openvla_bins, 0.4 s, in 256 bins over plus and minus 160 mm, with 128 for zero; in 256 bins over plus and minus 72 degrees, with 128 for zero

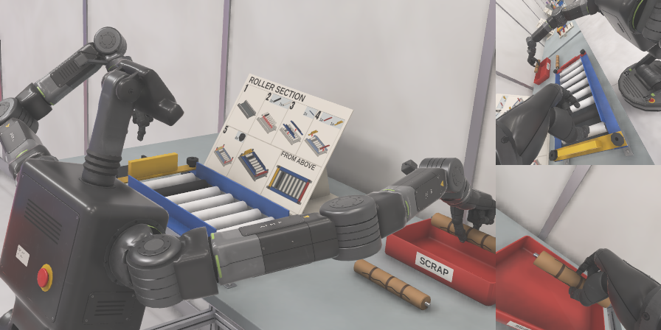R 477 145 1711, 14 87 47, 78 -39 49, 15, tips 15 26 124, 15 67 125, 6 45 63, -10 42 56, -22 42 51. L -277 -79 1909, -6 94 34, -73 -27 63, 26, tips 15 -18 125, 15 -75 126, 6 -43 74, -10 -40 66, -21 -39 60. Base. Camera 1598, 6 -94 -33

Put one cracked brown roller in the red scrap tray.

125 158 162 130 129 125 0 127 128 128 128 128 128 128 128 128 128 128 128 128 128 128 128 128 128 128 128 128 70 128 128 128 128 128 128 128 128 128 128 128 128 128 128 128 128 128 128
